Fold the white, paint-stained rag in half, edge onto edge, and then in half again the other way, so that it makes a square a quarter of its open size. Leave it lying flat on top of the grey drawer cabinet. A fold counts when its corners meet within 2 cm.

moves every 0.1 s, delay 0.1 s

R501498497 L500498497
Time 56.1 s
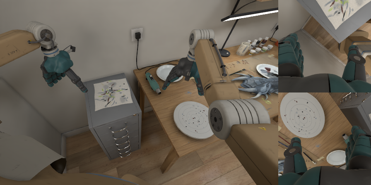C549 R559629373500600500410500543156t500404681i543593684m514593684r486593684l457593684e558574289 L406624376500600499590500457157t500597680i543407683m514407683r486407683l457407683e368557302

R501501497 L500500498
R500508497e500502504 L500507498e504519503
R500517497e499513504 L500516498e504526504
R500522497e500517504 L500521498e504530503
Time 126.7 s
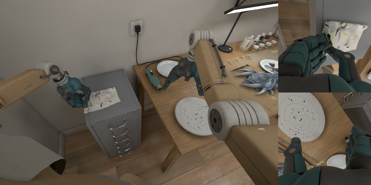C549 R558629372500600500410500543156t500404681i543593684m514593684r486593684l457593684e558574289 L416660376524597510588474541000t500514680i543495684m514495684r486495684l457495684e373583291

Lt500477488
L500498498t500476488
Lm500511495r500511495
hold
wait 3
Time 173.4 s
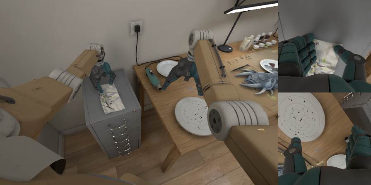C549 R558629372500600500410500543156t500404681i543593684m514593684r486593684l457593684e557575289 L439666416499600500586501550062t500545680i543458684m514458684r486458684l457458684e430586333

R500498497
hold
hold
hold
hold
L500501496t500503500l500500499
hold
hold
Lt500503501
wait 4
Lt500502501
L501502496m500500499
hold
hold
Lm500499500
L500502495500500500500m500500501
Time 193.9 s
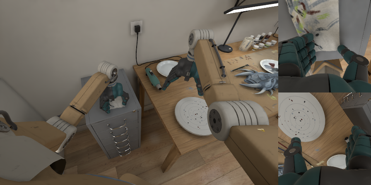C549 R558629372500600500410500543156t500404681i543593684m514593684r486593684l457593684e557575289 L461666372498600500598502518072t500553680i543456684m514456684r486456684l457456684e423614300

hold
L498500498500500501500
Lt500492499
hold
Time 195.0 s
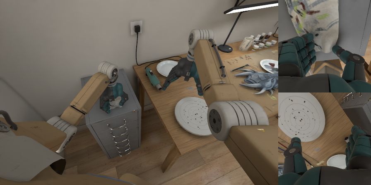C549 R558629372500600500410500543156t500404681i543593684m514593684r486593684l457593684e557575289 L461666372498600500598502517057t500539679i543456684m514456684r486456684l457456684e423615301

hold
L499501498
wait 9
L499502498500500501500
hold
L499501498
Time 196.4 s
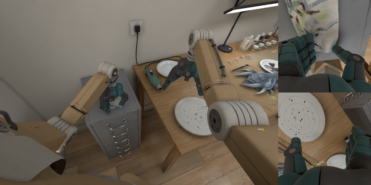C549 R558629372500600500410500543156t500404681i543593684m514593684r486593684l457593684e557575289 L461666372497600500598503517057t500538679i543456684m514456684r486456684l457456684e424615300

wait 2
Li500485500m500485500r500485500l500485500
hold
Li500485500m500485500r500485500l500485500
Li500492500m500492500r500492500l500492500
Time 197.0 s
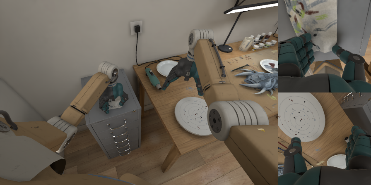C549 R558629372500600500410500543156t500404681i543593684m514593684r486593684l457593684e557575289 L461666372497600500598503517069t500538679i543444684m514444684r486444684l457444684e423615300

hold
hold
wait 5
L499501498500500500500
hold
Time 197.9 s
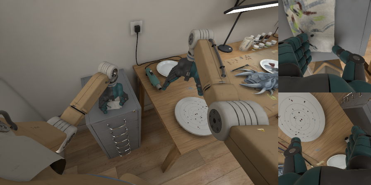C549 R558629372500600500410500543156t500404681i543593684m514593684r486593684l457593684e557575289 L461666372498600500598502517074t500538679i543438684m514438684r486438684l457438684e423615300

hold
hold
Lt500488502
hold
hold
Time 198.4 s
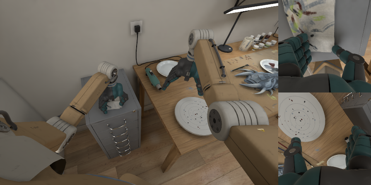C549 R558629372500600500410500543156t500404681i543593684m514593684r486593684l457593684e557575289 L461666372499600500599501517072t500535680i543438684m514438684r486438684l457438684e423615300

L497502498
hold
hold
hold
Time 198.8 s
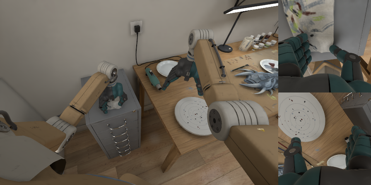C549 R558629372500600500410500543156t500404681i543593684m514593684r486593684l457593684e557574289 L461666373499600500599501517065t500529681i543438684m514438684r486438684l457438684e423614301

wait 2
Lt500486500
Lt500488501
Lt500488501
Lt500486499
Lt500485497
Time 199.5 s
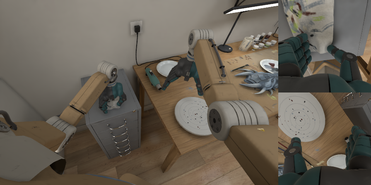C549 R558629372500600500410500543156t500404681i543593684m514593684r486593684l457593684e557574290 L461666373499600500599501517055t500519682i543438684m514438684r486438684l457438684e422614301

Lt500486495
Lt500492495
Lt500502496
Lt500510499
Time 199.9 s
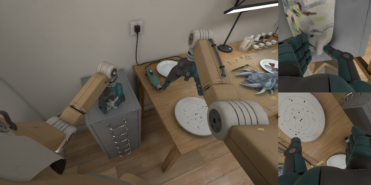C549 R558629372500600500410500543156t500404681i543593684m514593684r486593684l457593684e557575289 L461666372498600500598502517044t500507678i543438684m514438684r486438684l457438684e423615300

Lt500511502
hold
Lt500505503
L500499498501499498500t500506505
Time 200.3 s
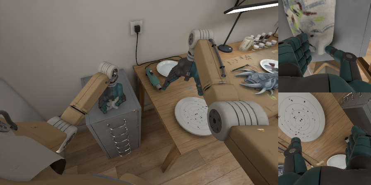C549 R558629372500600500410500543156t500404681i543593684m514593684r486593684l457593684e557575289 L461667372497600500598503517052t500515678i543438684m514438684r486438684l457438684e423615300

L498497498502499493500t500508506
L497495498502500488500t500509506
L497496498502500491500t500508504
L499499498t500500499
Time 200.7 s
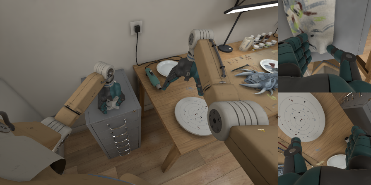C549 R558629372500600500410500543156t500404681i543593684m514593684r486593684l457593684e557575289 L460665372507600502598493518059t500523683i543438684m514438684r486438684l457438684e415613299

L501500498500500498500t500496497
Li500499500m500499500r500499500l500499500
L500498499500500500500t500496498
hold
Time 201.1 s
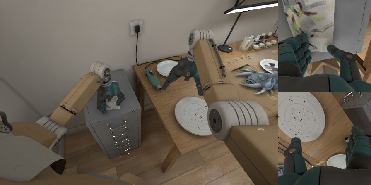C549 R558629372500600500410500543156t500404681i543593684m514593684r486593684l457593684e557575289 L460665372508600501598492517057t500520682i543438684m514438684r486438684l457438684e415613299

hold
Lt500499499
hold
Lt500494499
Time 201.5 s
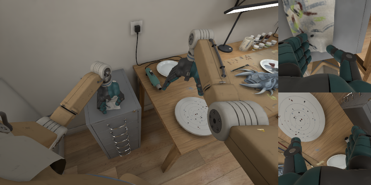C549 R558629372500600500410500543156t500404681i543593684m514593684r486593684l457593684e557575289 L460665372508600502598492518055t500518681i543438684m514438684r486438684l457438684e415613299

Lt500489497
hold
hold
hold
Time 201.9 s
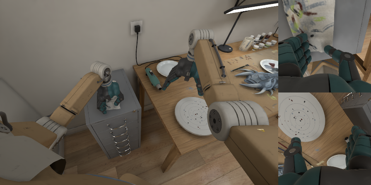C549 R558629372500600500410500543156t500404681i543593684m514593684r486593684l457593684e557575289 L460665372508600502598492518046t500509678i543438684m514438684r486438684l457438684e415613299

hold
hold
Lt500499499
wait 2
L502500499500500503500
L502502499499500506500
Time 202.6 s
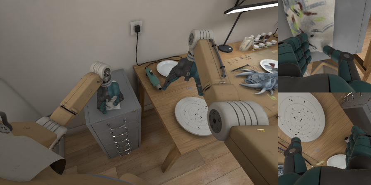C549 R558629372500600500410500543156t500404681i543593684m514593684r486593684l457593684e557575289 L460665372506600502598494518044t500507677i543438684m514438684r486438684l457438684e417613299

L503502498499500506500
L502501498499500505500
hold
L501499499
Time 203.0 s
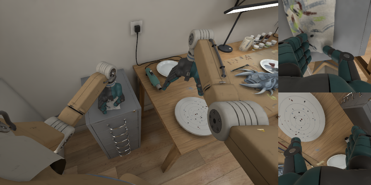C549 R558629372500600500410500543156t500404681i543593684m514593684r486593684l457593684e557575289 L460666372499600500598501518044t500507677i543437684m514437684r486437684l457437684e422614300

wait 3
L500500499
hold
L500501499
hold
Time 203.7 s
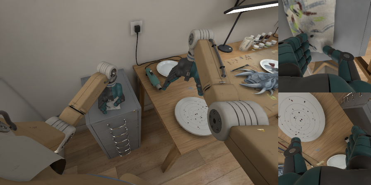C549 R558629372500600500410500543156t500404681i543593684m514593684r486593684l457593684e557575289 L460666372498600500598502518044t500507677i543437684m514437684r486437684l457437684e422614300

hold
L500501498501500500500
L500501498500500501500
L501501498500500502500
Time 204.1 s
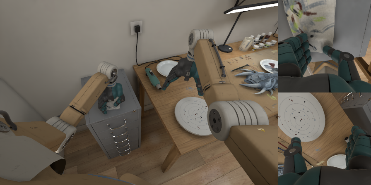C549 R558629372500600500410500543156t500404681i543593684m514593684r486593684l457593684e557574289 L460667372497600500598503518044t500507677i543437684m514437684r486437684l457437684e423615300

L501502499500500503500
L500501498
L499501498500500501500
hold
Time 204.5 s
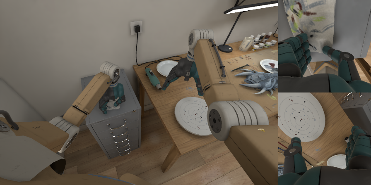C549 R558629372500600500410500543156t500404681i543593684m514593684r486593684l457593684e557575289 L461667372494600500598506518043t500506676i543437684m514437684r486437684l457437684e425615300

hold
hold
Li500491500m500491500r500491500l500491500
hold
Li500492500m500492500r500492500l500492500
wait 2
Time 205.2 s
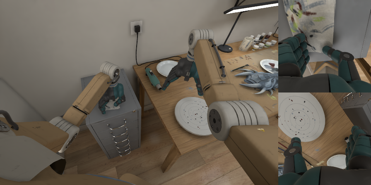C549 R558629372500600500410500543156t500404681i543593684m514593684r486593684l457593684e557575289 L461667372494600500598506518052t500506676i543428684m514428684r486428684l457428684e425615300

hold
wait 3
L500490499
L501481499
L502484499
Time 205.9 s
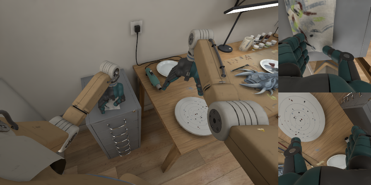C549 R558629372500600500410500543156t500404681i543593684m514593684r486593684l457593684e557575289 L461663372494600500598506518053t500507677i543428684m514428684r486428684l457428684e425614301

hold
L500499499
hold
hold
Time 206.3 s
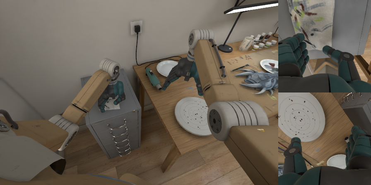C549 R558629372500600500410500543156t500404681i543593684m514593684r486593684l457593684e557575289 L461662372494600499598506518053t500507677i543428684m514428684r486428684l457428684e425614302

hold
hold
L498488502501493500500t500528504i500524500m500524500r500524500l500524500
L494480507501485500500t500545504i500520500m500520500r500520500l500520500
L491479512501476499500t500543503i500511499m500511499r500511499l500511499
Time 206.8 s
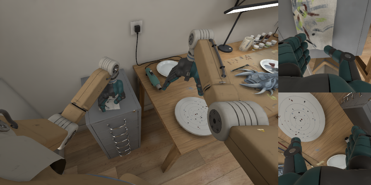C549 R558629372500600500410500543156t500404681i543593684m514593684r486593684l457593684e557575289 L460658374494600500596506528055t500524680i543444684m514444684r486444684l457444684e423612304

L489483516501468499500t500532501
L489488517501465499500t500522499
L490492517501464499500
L490494516501464499500
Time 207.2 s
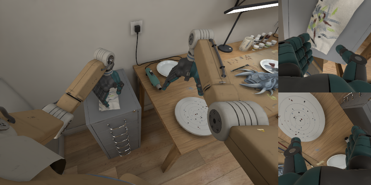C549 R558629372500600500410500543156t500404681i543593684m514593684r486593684l457593684e557575289 L455654382496600498569504573086t500555681i543444683m514444683r486444683l457444683e419606311

L490495516501465499500
L490496516502464499500
L489497516502464499500
L490497515501467499500
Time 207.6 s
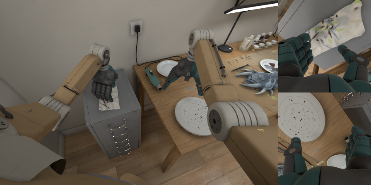C549 R558629372500600500410500543156t500404681i543593684m514593684r486593684l457593684e557575289 L451653389499600498520502598090t500559680i543444683m514444683r486444683l457444683e417601316

L490497513501470500500
L493497510502475500500
L496497507502481500500
L498497502501490500500
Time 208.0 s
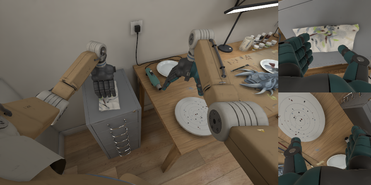C549 R558629372500600500410500543156t500404681i543593684m514593684r486593684l457593684e557575289 L447653395500600499479501598090t500559680i543444683m514444683r486444683l457444683e416598318

hold
L500498499
hold
L501500498
L502507498
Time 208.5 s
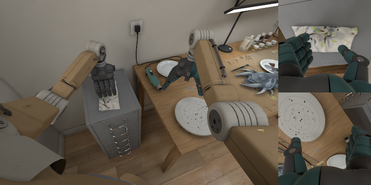C549 R558629372500600500410500543156t500404681i543593684m514593684r486593684l457593684e557575289 L447653395500600500479500598090t500559680i543444683m514444683r486444683l457444683e416598318

L502516498500501500500
L502523498
L502525499500501500500
L502518499
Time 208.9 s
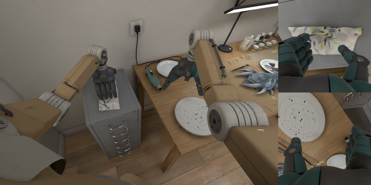C549 R558629372500600500410500543156t500404681i543593684m514593684r486593684l457593684e557575289 L448663395500600499480501598090t500559680i543444683m514444683r486444683l457444683e420601317

L501509499
L501502498
L500499498
hold
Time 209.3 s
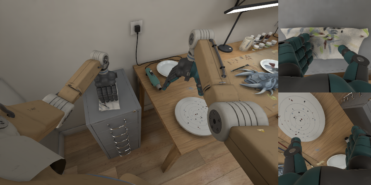C549 R558629372500600500410500543156t500404681i543593684m514593684r486593684l457593684e557575289 L448666395500600499480501598090t500559680i543444683m514444683r486444683l457444683e421602316

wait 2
L500500498
L500501498
L500502498
hold
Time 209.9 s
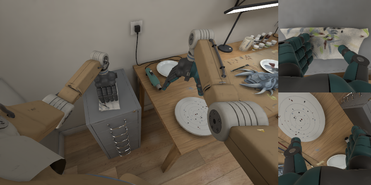C549 R558629372500600500410500543156t500404681i543593684m514593684r486593684l457593684e557575289 L448666395500600500480500598090t500559680i543444683m514444683r486444683l457444683e420602317

hold
L500502498500502500500
L499501497500507500500
L497501495499512500500
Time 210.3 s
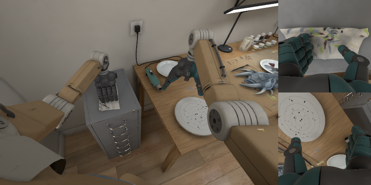C549 R558629372500600500410500543156t500404681i543593684m514593684r486593684l457593684e557575289 L448666396500600500483500599090t500559680i543444683m514444683r486444683l457444683e420602317

L495500494500516500500l500499500
L495500493500518500500i500499500
L494500493499519500500
L493501492500519500500
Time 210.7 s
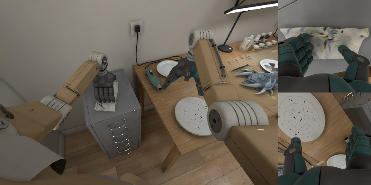C549 R558629372500600500410500543156t500404681i543593684m514593684r486593684l457593684e557575289 L446666394500600500507500600091t500560680i543444683m514444683r486444683l457444683e418602315

L493501492500519500500t500500501
L493500492499519500500
L492501492500519500500
L492501492500519500500
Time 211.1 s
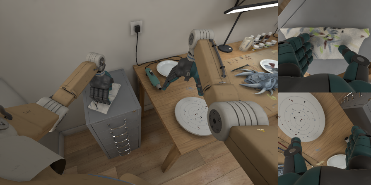C549 R558629372500600500410500543156t500404681i543593684m514593684r486593684l457593684e557575289 L443666392500600500535500594092t500561681i543444683m514444683r486444683l457444683e414603313

L492501491499519500500
L492501491499519500500
L491501491500518500500t500498500
L491501491500518500500
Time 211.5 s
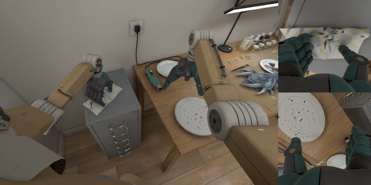C549 R558629372500600500410500543156t500404681i543593684m514593684r486593684l457593684e557575289 L440666389501600500560500580092t500561681i543444683m514444683r486444683l457444683e410603310

L491501492499519501500
L491501492499519500500
L491501491500519500500
L490501491500519500500t500498499
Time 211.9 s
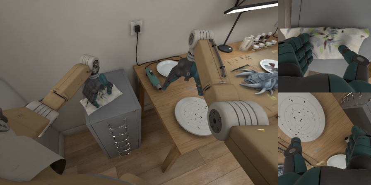C549 R558629372500600500410500543156t500404681i543593684m514593684r486593684l457593684e557575289 L436666387501600500580500560091t500560681i543444683m514444683r486444683l457444683e406602308

L490501491499519500500
L491500492499517500500
L493500494500512500500t500499500
L496501496500508500500
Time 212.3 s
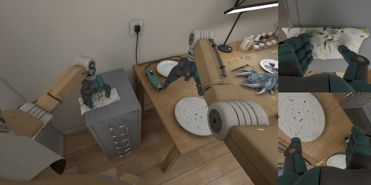C549 R558629372500600500410500543156t500404681i543593684m514593684r486593684l457593684e557575289 L432666384500600499593500537090t500559680i543444683m514444683r486444683l457444683e403602306

L498501497
Ll500499500
Lt500500501l500499501
hold
L500497498
